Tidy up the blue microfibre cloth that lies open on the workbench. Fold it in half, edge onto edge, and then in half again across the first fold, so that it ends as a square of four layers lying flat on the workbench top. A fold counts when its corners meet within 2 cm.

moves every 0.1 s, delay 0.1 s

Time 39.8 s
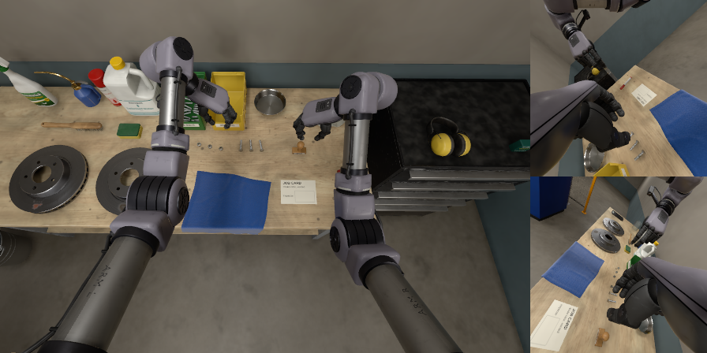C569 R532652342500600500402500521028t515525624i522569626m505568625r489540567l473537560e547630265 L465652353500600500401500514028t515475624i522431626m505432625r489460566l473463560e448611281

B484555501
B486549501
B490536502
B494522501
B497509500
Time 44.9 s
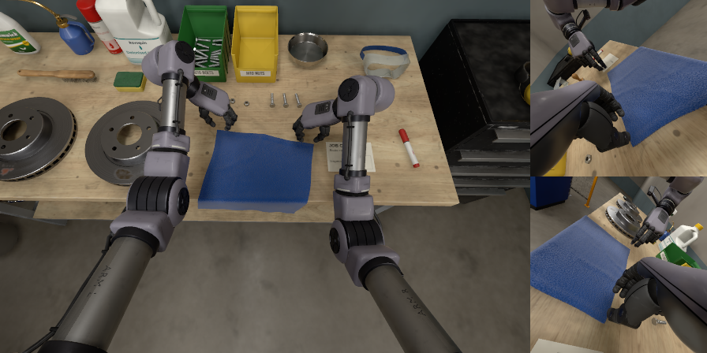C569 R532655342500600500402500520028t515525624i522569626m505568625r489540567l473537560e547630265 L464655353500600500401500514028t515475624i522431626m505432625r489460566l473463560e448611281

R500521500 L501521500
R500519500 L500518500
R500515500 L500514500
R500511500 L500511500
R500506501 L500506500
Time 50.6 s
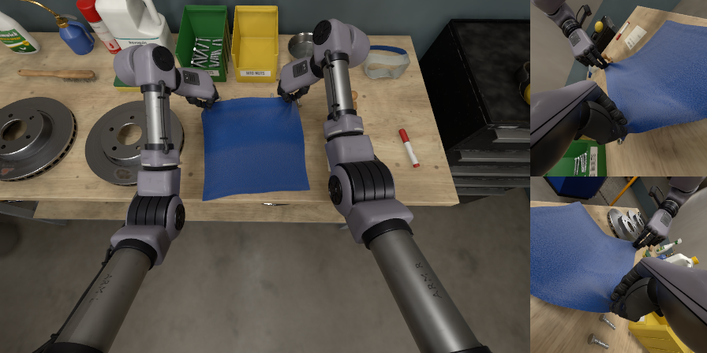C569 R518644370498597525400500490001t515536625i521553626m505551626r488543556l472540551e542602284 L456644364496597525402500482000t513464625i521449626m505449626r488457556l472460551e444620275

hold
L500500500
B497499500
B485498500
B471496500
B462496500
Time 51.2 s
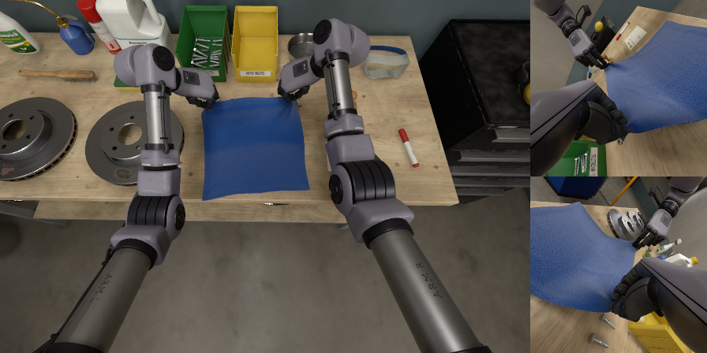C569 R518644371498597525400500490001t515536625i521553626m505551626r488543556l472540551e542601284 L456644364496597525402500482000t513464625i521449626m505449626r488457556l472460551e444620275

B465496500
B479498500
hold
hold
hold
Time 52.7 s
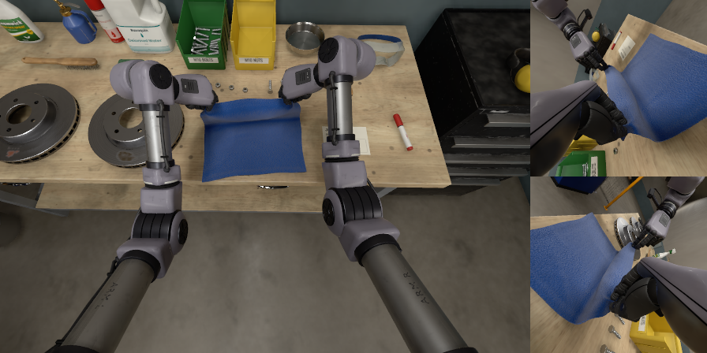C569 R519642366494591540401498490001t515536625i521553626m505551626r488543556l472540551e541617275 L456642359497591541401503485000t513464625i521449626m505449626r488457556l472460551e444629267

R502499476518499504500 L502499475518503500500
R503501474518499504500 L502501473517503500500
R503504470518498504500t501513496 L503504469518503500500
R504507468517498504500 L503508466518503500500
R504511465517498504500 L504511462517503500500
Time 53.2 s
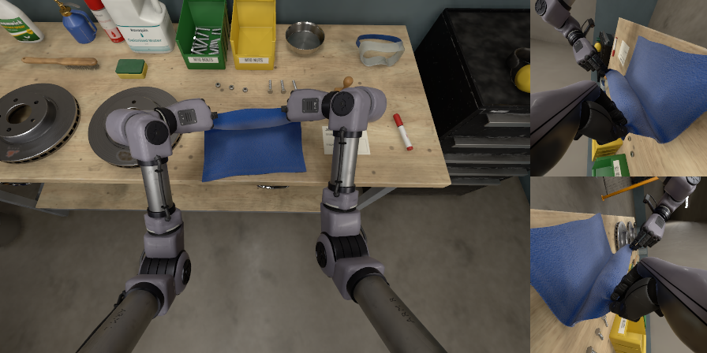C569 R520641354486574566401494486001t515536625i521553626m505551626r488543556l472540551e540636256 L457641347499574568401507492000t513464625i521449626m505449625r488457556l472460551e443644246

R505514463517497504500 L504514461516503500500
R504518464515497503500 L504517462516502500500
R504521466514498503500 L503521463515502501500
R503525469512499502500 L503525466512502501500
R503527472511499502500 L503528471510501501500
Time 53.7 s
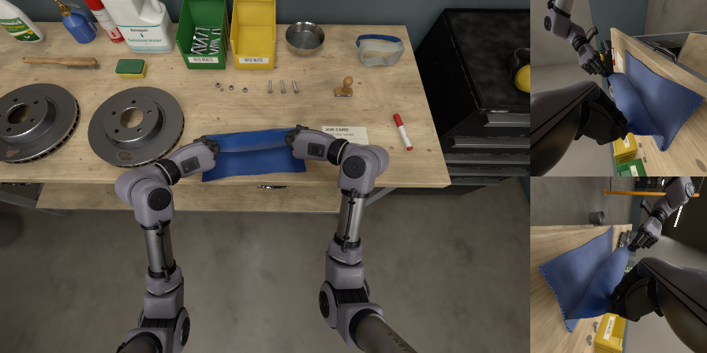C569 R521648337480552583402493481000t515537625i521553626m505551626r488543556l472540551e543650229 L459648328502551586400508498000t513464625i521449626m505449625r488457556l472460551e443653215

R503527477509499501500 L502527477509501501500
R503525481507500501500 L502525481507500501500
R501520487505500500500 L501520486505500500500
R501514492503500500500m500495497 L501514491503500500500m500505497
R502507496t501506498i500499499m500501498r500499502l500499502 L499507496t502493497i500501499m500499498r500501502l500501502
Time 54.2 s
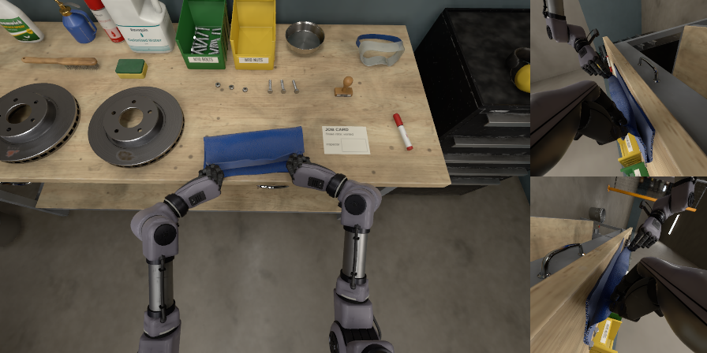C569 R523660325478538590402494479000t515537625i521553626m505551626r488543556l472540551e547653210 L460660316503538592400506500000t514464625i521449626m505449625r488457556l472460551e442652194

R503503499t500493500i501512501m500514500r500499505l501498505 L498502499t502506499i501487501m500486500r500503506l500501504
R503501501t500484500i502518501m500519500r500498509l500499506 L497500501t501516500i502479500m500480500r500502506l501502508
R503500501t500481500i502518499m500521500r500498508l500500506 L497500501t501518500i502478499m500479500r500503507
R503500501t500487500i501513499m500512500r500499505l500499505 L497500500i501486499m500487500r500501506
R503500501r500500502l500499503 L497500500t500505500m500495500l500500502
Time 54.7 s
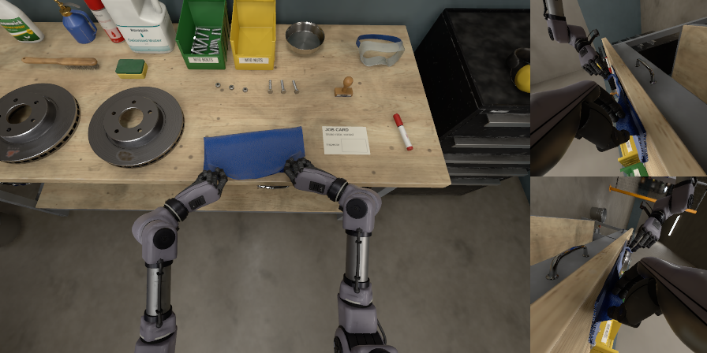C569 R524662324478537590402494479029t515524625i522568626m505569626r489540564l473539557e550653208 L459662315503537593400506500030t515476625i522431626m505431625r489460562l473462557e440652193

R503500501i500503500r500500501 L496500500i500499500
R503500501 L496500500
R503500501 L497501500
R503501500 L497501500
R503501500 L497500500
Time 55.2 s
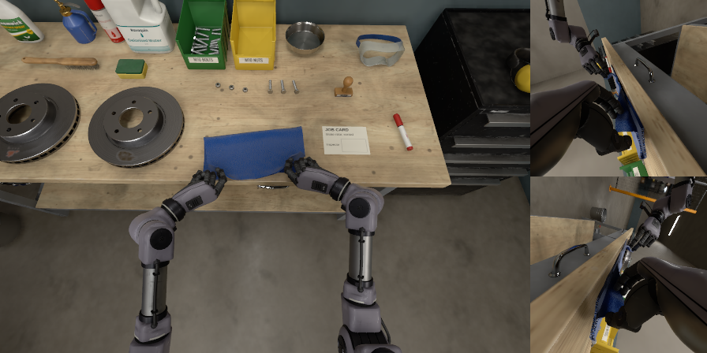C569 R526662325478537590402494479041t515519624i523575625m505574625r489540566l473538560e552653209 L457662315503537593400506500040t515481624i523426625m505426625r489460566l473462559e437652192

R503500501 L497500500
R502500501
hold
hold
hold
hold
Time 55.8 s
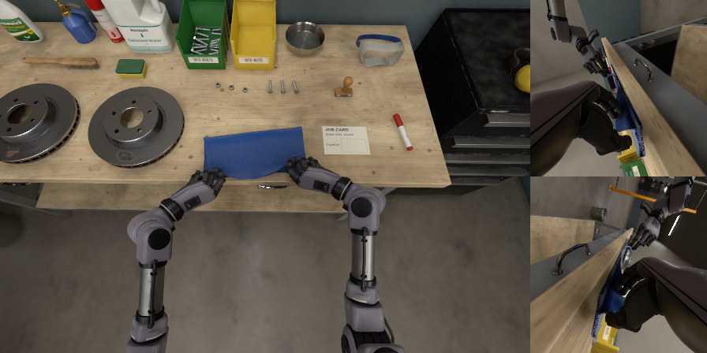C569 R527662325478537590402494479041t515519624i523575625m505574625r489540566l473538560e554653209 L456662315503537593400506500040t515481625i523426625m505426625r489460566l473462559e435652192

hold
R499500499
hold
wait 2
R500491500 L500491500
R500482500 L500482500
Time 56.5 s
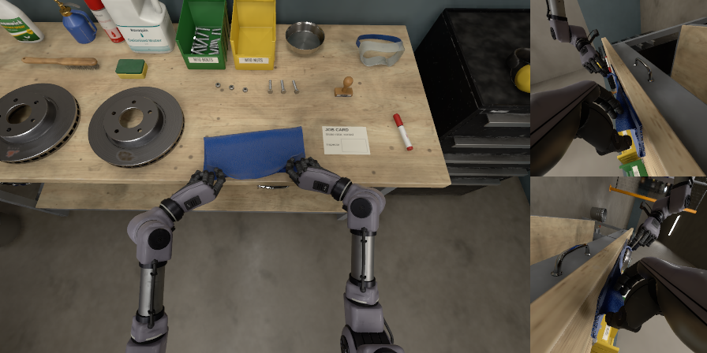C569 R526662325478537590402494479041t515519624i523575625m505574625r489540566l473538560e553653209 L456662315503537593400506500040t515481625i523426625m505426625r489460566l473462559e435652192

R500472504498500501500 L501472502499500499500
R499467509495501502500 L503468506497500496500
R498473517489503503500 L506475513493499493500
R497487524483504504500t500502500i500499500m500498500 L508488518490498490500t500497500i500502500m500501500
R496498529478505505500t500506500i500496500m500495500 L511499521488497487500t500498500i500501500m500500501
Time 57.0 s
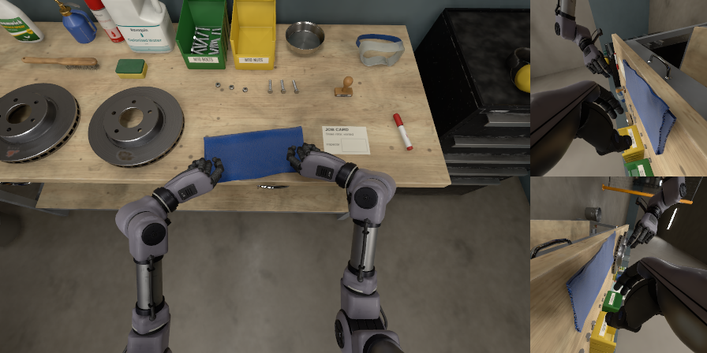C569 R526650329479547586402489482041t515519624i523575625m505574625r489540566l473538560e551653217 L458650319504543590401513499040t515481625i523426625m505426625r489460566l473462559e436653199

R495504532475506506500m500495500 L513506523486497485500t500494499i500503500m500502500r500500499l500500499
R494506531475506506500t500505500i500496500m500495500 L513508524485498485500t500499500i500501500m500501500r500499500l500501500
R493506529476507506500t500504500i500496500m500495500 L514507523486498485500t500499500
R493503525477507505500t500504500i500496500 L514505521486498486500t500496499i500502499m500503499r500500499
R493501522478507503500t500501500i500498500m500499500 L515502519487499487500t500499500i500502500m500501500r500501500
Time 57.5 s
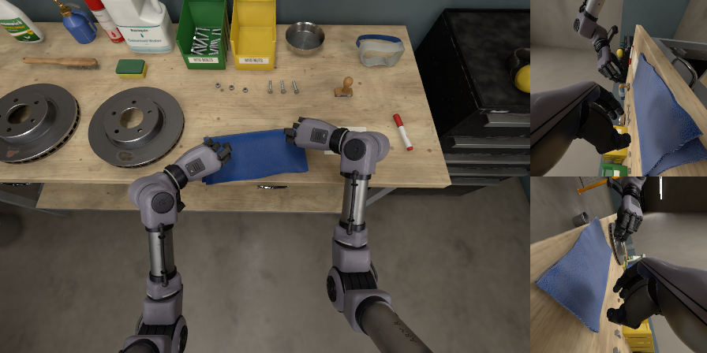C569 R523653344480577561403474501027t515526624i522569625m505567625r489540566l473538560e547646240 L465653330514562577408537488035t515477624i523428625m505427625r489460566l473463559e442653214

R492498519480506502500t500504499i500498500m500497499r500500499l500500499 L515499517488499488500t500499500i500501500m500501500
R492496517481507502500t500501500m500499500r500500501l500500499 L515497516488499489500t500496500i500502500m500502500r500500499l500499499
R492495514482507501500t500501500r500500501l500500499 L516496515488500490500t500501500i500500501m500501500r500499500l500499500
R492496512482508500500t500505499i500498499m500498499r500500499 L517495515488500490500i500500501
R491496512482508500500t499500500i500499500m500500499r500500499l500500501 L518495515487500490500i500499500r500500501l500500501
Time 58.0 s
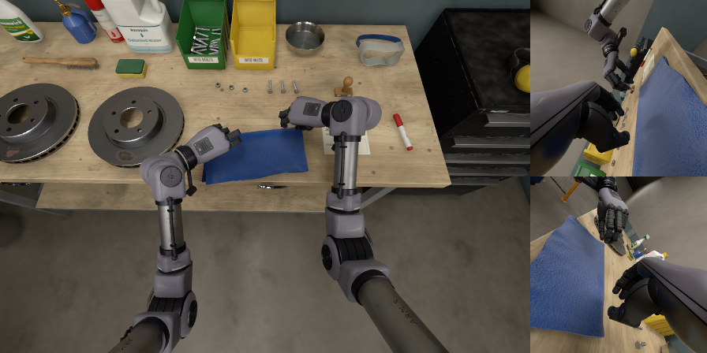C569 R519652352483593532406475522022t515528624i522566625m505565625r489540567l473538559e543637256 L474653338528573562417550477029t515474624i523430626m505430625r489460565l473462559e447651227

R492498511482509499500t500499500m500501500 L518496514487500490500
R492499510481509498500r500500501 L520497514487500490500
R492501509481509498500 L519498514487500490500
R492501508483509498500 L519498513487500491500
R494502507484509497500 L517498512488500492500
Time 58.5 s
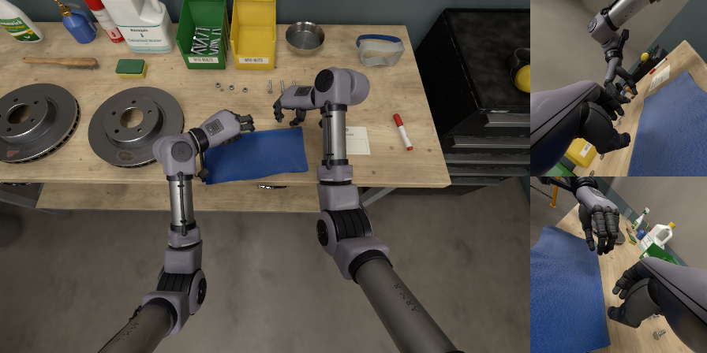C569 R515652356487599501411488544022t515528624i522565625m505565625r489540566l473538560e539625269 L484651345541580544427558464032t515477624i523429625m505430625r489460566l473462560e452647239

R495502506487508498500 L515499510490500493500
R495502505490506498500 L511499507493500494500
R497501503494503499500 L506500504496500496500
L502500501
hold
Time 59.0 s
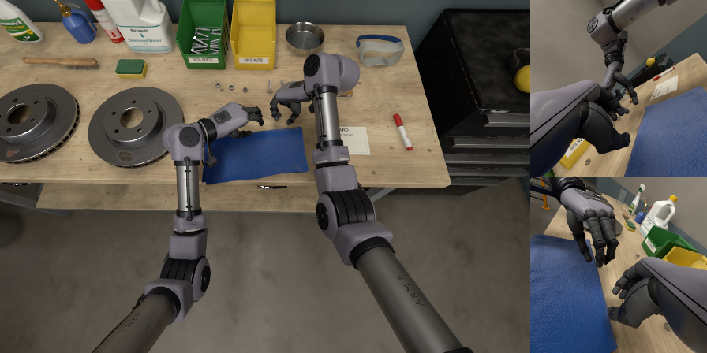C569 R513653358490598484416500554022t515528624i522565625m505565625r489540566l473538560e538616276 L491651349550581532432559456032t515477624i523429625m505430625r489460566l473462560e454643246

hold
hold
R500500500 B500497505
B499490514
B498482525
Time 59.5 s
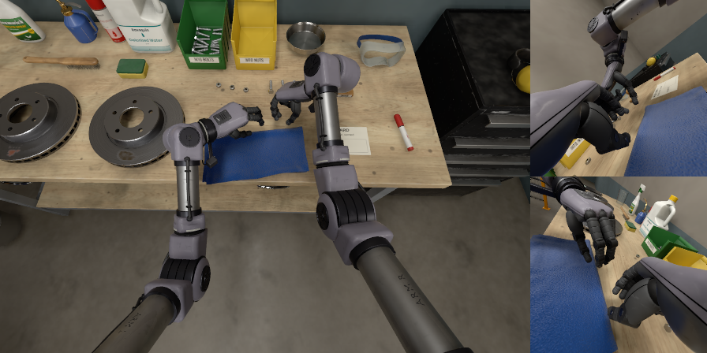C569 R513653358490598484416500554022t515528624i522565625m505565625r489540566l473538560e538616275 L490651348550581533432559456032t515477624i523429625m505430625r489460566l473462560e454643246

B497475535
B496469545
B496463554
B495458562
B495452569
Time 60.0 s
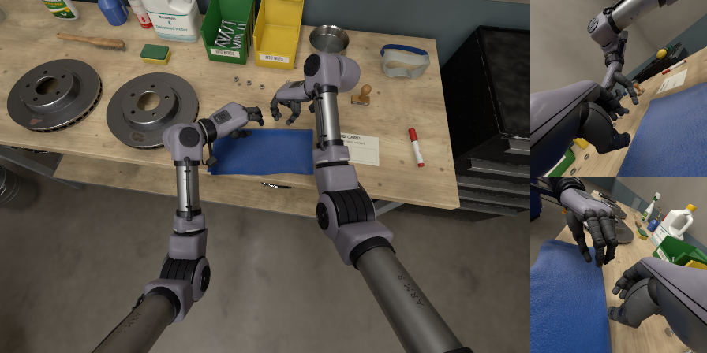C569 R513653358490598484416500554022t515528624i522565625m505565625r489540566l473538560e538616275 L490651348550581533432559456032t515477624i523429625m505430625r489460566l473462560e453643247

B495449574
B496446578
B496443582
B495442583
B495441585
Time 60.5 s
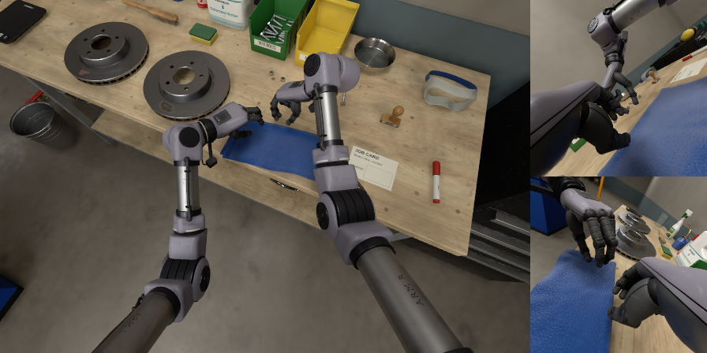C569 R513653358490598484416500554022t515528624i522565625m505565625r489540566l473538560e537616275 L490651348550580533433559456032t515477624i523429625m505430625r489460566l473462560e453643248

B495443583
B495444580
B495447577
B496450572
B496454566
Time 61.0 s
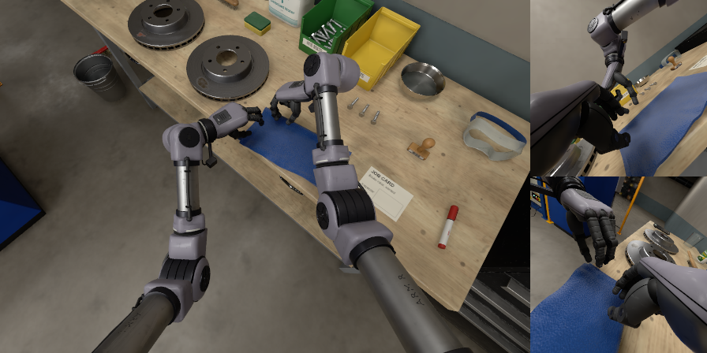C569 R513653358490598484416500553022t515528624i522565625m505565625r489540566l473538560e537616275 L491651348550580533433559456032t515477624i523429625m505430625r489460566l473462560e453643248

B496459559
B496465551
B497472541
B497479531
B498486520
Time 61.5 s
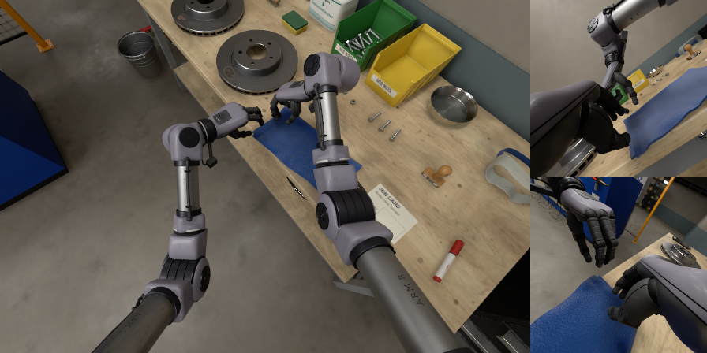C569 R513653358490598484416500554022t515528624i522565625m505565625r489540566l473538560e538616275 L491651348550580533433559456032t515477624i523429625m505430625r489460566l473462560e454643247

B499494509
hold
hold
R500512500
R501524500
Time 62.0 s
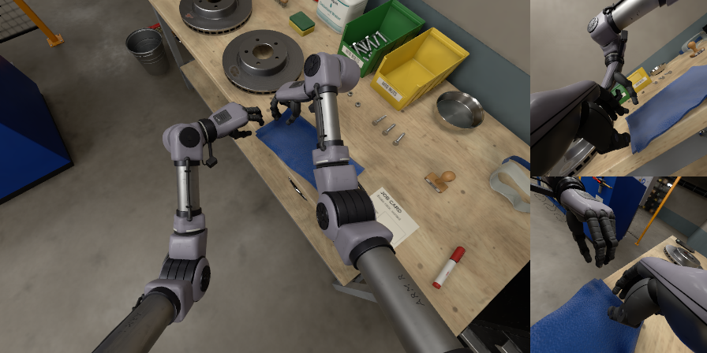C569 R513653358490598484416500554022t515528624i522565625m505565625r489540566l473538560e538616276 L490651348550581533432559456032t515477624i523429625m505430625r489460566l473462560e454643246

R500530499
R499527500
R500518500
hold
hold
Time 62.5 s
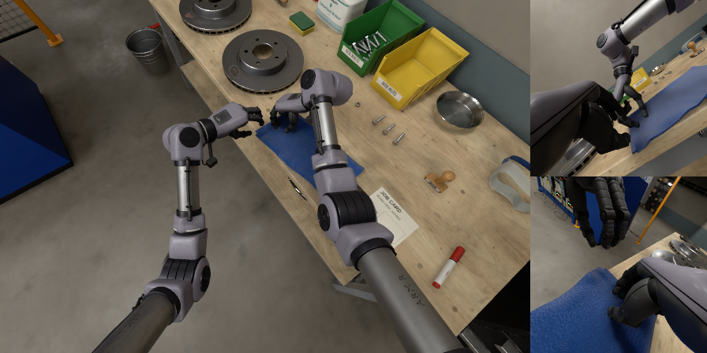C569 R513665358489598484416500554022t515528624i522565625m505565625r489540566l473538560e539617275 L491651348550581533432559456032t515477624i523429625m505430625r489460566l473462560e454643246

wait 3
R500501500
hold
R500501500
hold
R500501499
R498501497m500501501
R496502495t499500501
R494501494
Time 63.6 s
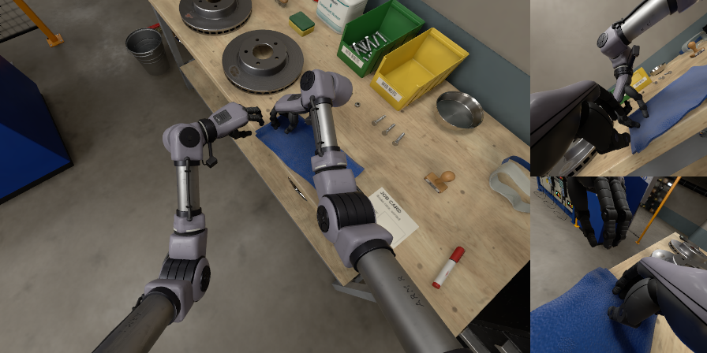C569 R513665357490598484416500554022t515528624i522565625m505565625r489540566l473538560e539618274 L491651348550581533432559456032t515477624i523429625m505430625r489460566l473462560e454643246

R493501494
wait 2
Rt501500500
hold
R500499500t501500499
R500494501
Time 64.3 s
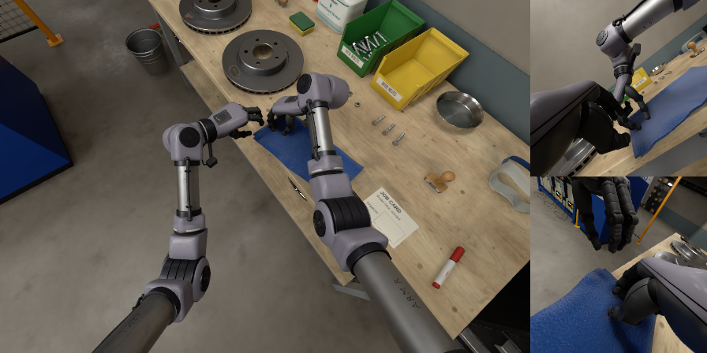C569 R511665356490598484416500554022t515528625i522565625m505565625r489540566l473538560e537619273 L491651348550581533432559456032t515477624i523429625m505430625r489460566l473462560e454643246

R501487503500501499500
R503480509502503498500
R506475516503506497500
R509478523504509496500m500500499
R511483528506511495500
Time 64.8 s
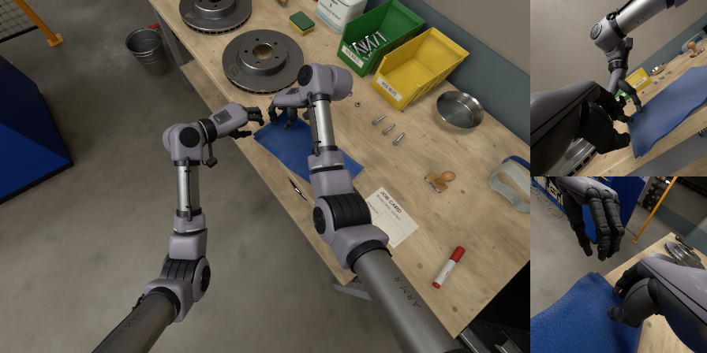C569 R512658359491599487418501557022t515528624i522565625m505566626r489540566l473538560e536617274 L491651348550581533432559456032t515477624i523429625m505430625r489460566l473462560e454643246

R511491528506511495500
R510496526506511495500
R509499522505510495500
R506501516505508496500
R503501509
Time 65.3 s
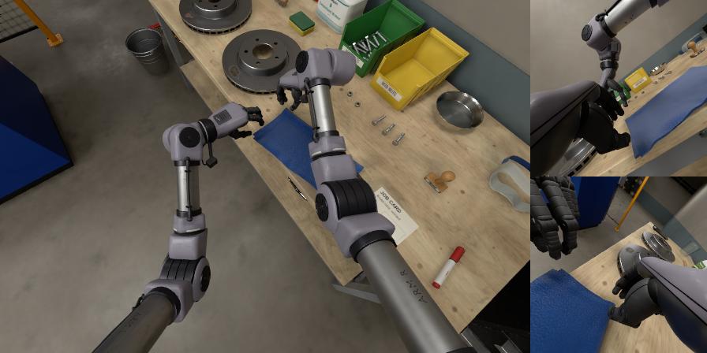C569 R518653373498600497430501572022t515528624i522565625m505566625r489540566l473538560e537610279 L491651348550581533433559456032t515477624i523429625m505430625r489460566l473462560e454643246

hold
hold
hold
R499503499500498500500 L498504498502499497500
R499506498500496500500 L495509496505499493500
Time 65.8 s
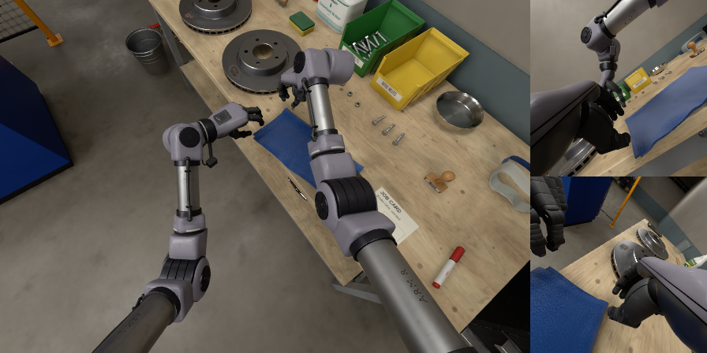C569 R518653375500600500433500574022t515528624i522565625m505566625r489540566l473538560e536609279 L491651348550580533433560456032t515477624i523429625m505430625r489460566l473462560e454643246

R499509497501495500500 L493516493508499489500
R499511497501494500500 L493520493510498486500
R499512497500495500500 L495524495510497484500
R500511498500497500500 L497526497511497484500
R500511500 L501526501510498485500
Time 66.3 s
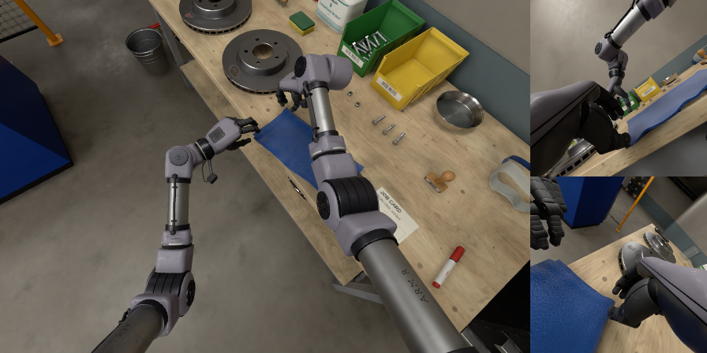C569 R518659374500600500427500568022t515528624i522565625m505566625r489540566l473538560e537609280 L488660346564561546450579465032t515477624i523429625m505430625r489460566l473462560e445648238

R500511500 L505524504508498488500
R501509501 L510516508505498492500
R501507500 L513509509503499496500
R500505500 L513504509
R499504500 L511501508499501501500t500499500i500501500m500501500
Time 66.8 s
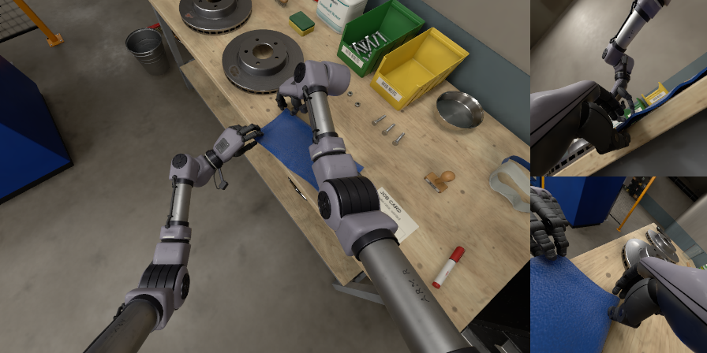C569 R518663374500600500426500568022t515528624i522565625m505566625r489540566l473538560e538609280 L493668349571546553464589472032t515477624i523429625m505430625r489460566l473462560e442646241

Rt500502500i500499500m500499500 L507499504t500496500i500505500m500504500
R500501500t500507498i500497499m500497499r500500498l500500498 L503498501
R500501500t501510498i500495499m500495499r500500497 L500499499t500496500i500505500m500505500
Rt501508498l500500497 L499499500t500497500i500505500m500505500
R500501500t500503500i500498500m500498500r500500497 L500498500t500497500i500505500
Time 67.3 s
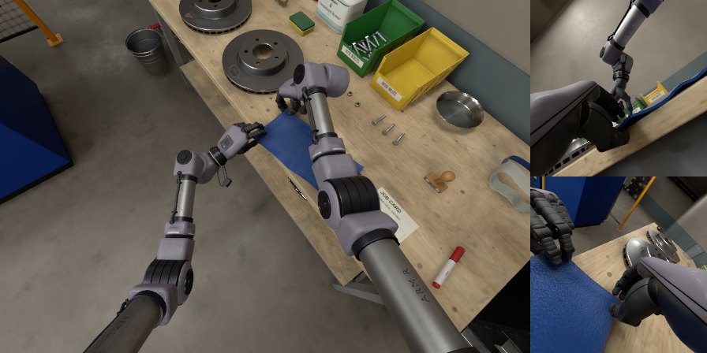C569 R518664374500600500426500568012t516535622i522562624m505562624r489540564l473538558e538609280 L495668351571547552463588472023t515472624i522435625m505434625r489460566l473462560e444645244

Rt500499500r500500497l500500498 L500497500t500497500i500505500m500505500
Rt499497501m500501500l500500498 Lt500497500i500505500m500505500
R500501500t500497501r500501498 L500498500t500497500i500505500m500505500
Rt500497501i500501500l500501499 L500498500t500496500i500505500m500505500
R500501500t500497501i500501501m500501501r500501500l500501500 L500498500t500496500i500505500m500505500
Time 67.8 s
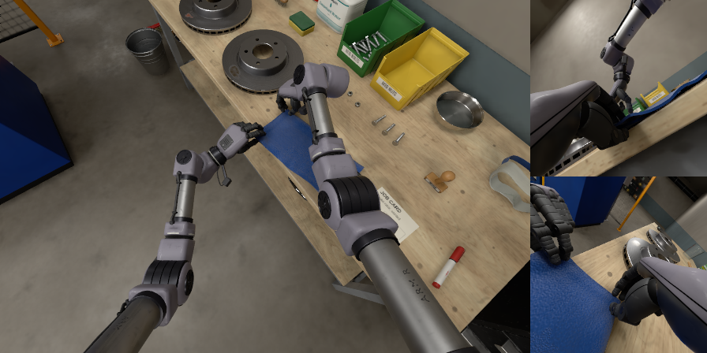C569 R518665374500600500426500568012t515535623i522561624m505562624r489541560l473538555e538609280 L495666351571547552462588472011t515469624i521442625m505442625r489460566l473462560e444645243

R500501500r500500502l500500501 L500498500t500496500i499505500m500505500
Rl500500502 Lt500495500i499506500m500505500
Rr500499502 Lt500495500i499506499m500505500
Rr500499502l500500502 L501499500t500494500i499507499m500506500
Lt500492499m500506499
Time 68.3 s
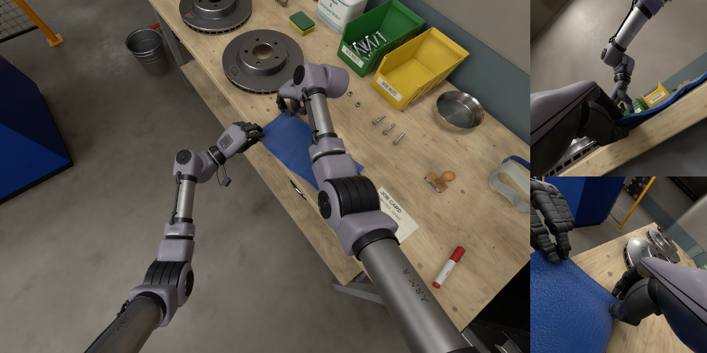C569 R518665374500600500426500568014t515533624i522562625m505563625r489540562l473538557e538609280 L495666351571547552462588472003t515466625i521448626m505448626r489460566l473462560e445646243

Lm500503498
R501501500r500500501 Lt501487496i499508497m500506496r500500498l500500498
Lt502482494i499510496m500508495r500500497
R501502500 Lm500508496l500500497
R500503500l500500501 Lr500500497
R500503500t500501500i500499500m500499500 Lr500500497l500500498
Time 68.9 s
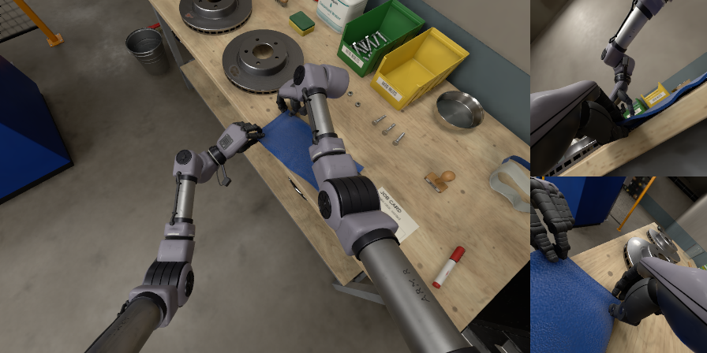C569 R518665374500600500426500568014t516533624i522562625m505563625r489540564l473538558e538609280 L495666351571547552462588472001t515466626i521451625m505450625r489460564l473462558e445646243

R501503499t500505499i500497499m500497499r500500499l500500499 Ll500500498
R502503499t500509497i500495498m500495498r500500497l500500498 Lr500500497l500500498
R503503498t500509497m500495498 Ll500500498
R503502498t500507498r500500497l500500498 Lr500499497l500499498
R502502498r500500497l500500498 Ll500499498
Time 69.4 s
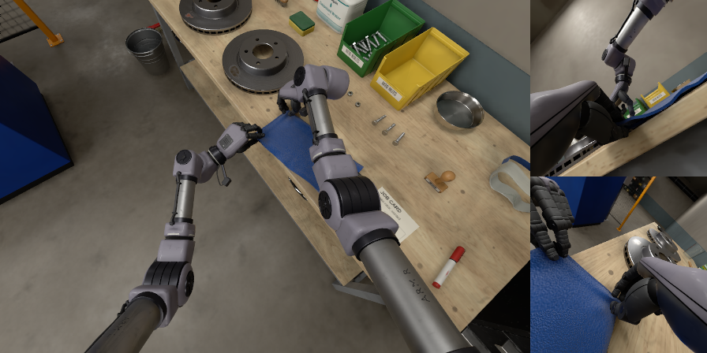C569 R518666374500600500426500568005t516538622i521558624m505559624r489540562l473538557e538610280 L495666351571547552462588472001t515467626i521451625m505451626r489460559l473462555e445646243

R502502498l500500498 Lr500499498l500499498
R503503497i500498500r500501497l500500498 Lr500499498l500499498
Rl500501498
R503503498r500501498l500501498 Lr500499499l500499499
R503503497i500497499m500497499r500501498l500501498 Lr500499499
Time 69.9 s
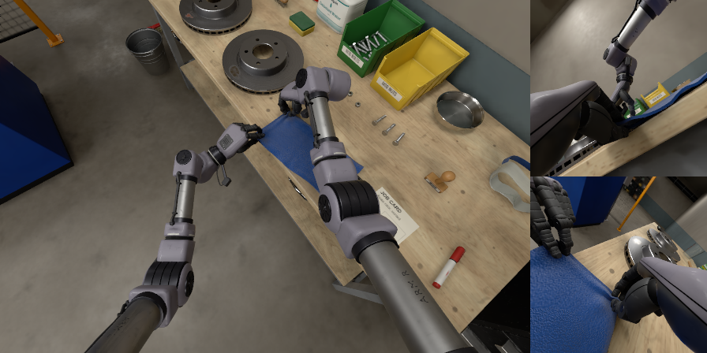C569 R519666373500600501426499568003t516541621i521558624m505559624r488541558l473538554e538612278 L495666351571547552462588472001t515467626i521451625m505451626r488458556l472461552e445646243

Rt500503499l500501498
Rr500501499 Lr500499500
R502504499r500501499l500501499
hold
Rr500501500
hold
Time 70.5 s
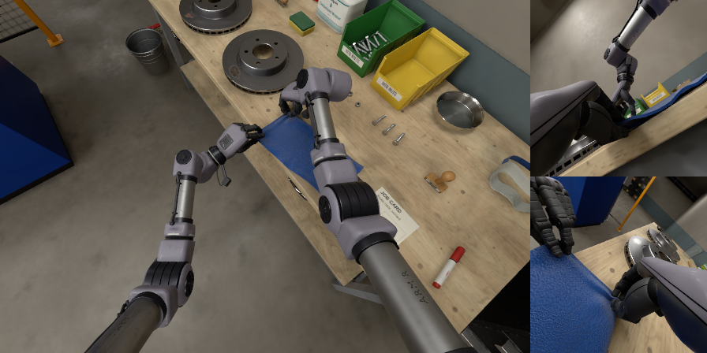C569 R520666373500600501426499568002t516541621i521558624m505559624r488543556l472540551e539612278 L495666351571547552462588472001t515467626i521451625m505451626r488457556l472460551e445646243

hold
R502497498500500501500 L501494500503501501500
R503490497502500502500 L502488499506503503500
R504482496504500504500 L503481498509506504500
R505476495506500505500t500503500 L503477496511508505500
R506476494507500507500m500499500 L503477495513509506500
R508481493508500508500 L504482494513509506500
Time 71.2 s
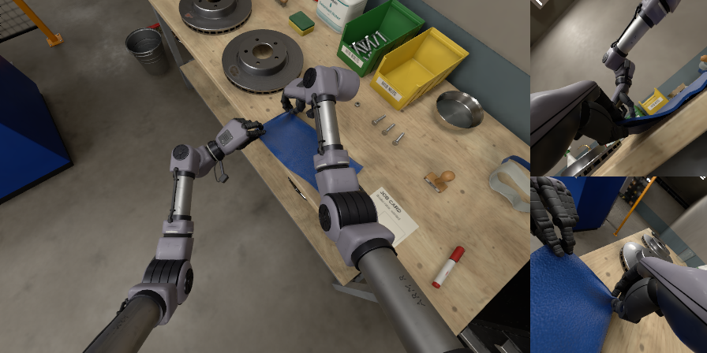C569 R521659371495600506426492567001t516541622i521558624m505557623r488543556l472540551e540618274 L496658350572545552456588485001t515467626i521451625m505451625r488457556l472460551e444645244

R509485491510500509500i500496499m500498500 L505485494513510507500
R509487490510500510500t500503499 L506487493513510507500
R509489491510500511500 L506489493514510507500
R510491491510500510500t501504498i500496499m500498499 L507491493513510506500
R510493491510500510500 L507491493513510506500
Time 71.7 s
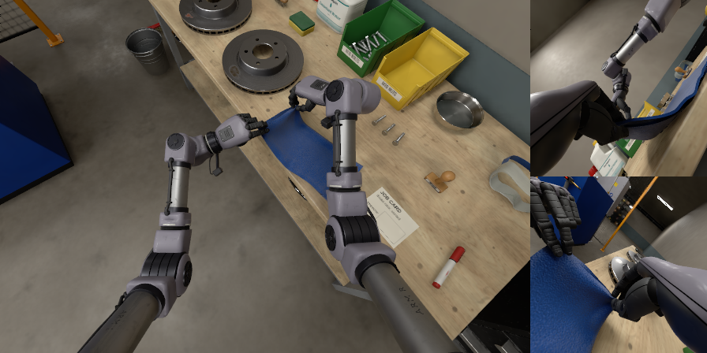C569 R525651368479595523430469564000t515542622i521558624m505556624r488543556l472540551e545630265 L499651346576542550445583514001t515467626i521451625m505451625r488457556l472460551e444643248

R509494491510499510500t501504499 L507493492513509506500
R509495491510499509500 L506494493513509506500
R508495491509500508500 L506495494512509506500
R507496493507500507500i500495499 L505495495510508505500
R506498495505500506500m500498500 L504496495508506504500
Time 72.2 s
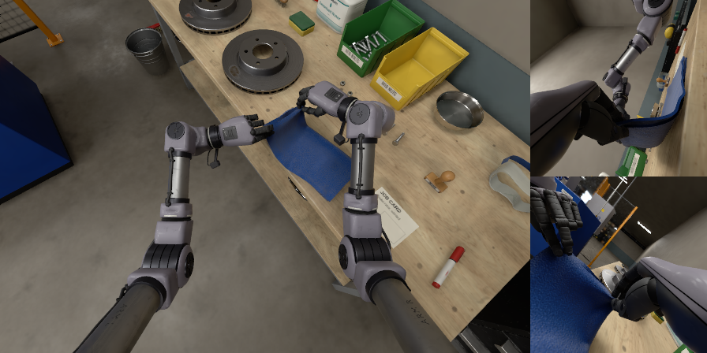C569 R529647363465585539436448556000t516542622i521557625m505555623r488543556l472540551e554638255 L502647342579538547442570542000t515467626i521451625m505452625r488457556l472460551e445640253

R503499497503500504500 L502498497504504503500
Rt501505499
Ri500495498
Rt501506498m500498499
Ri500494498
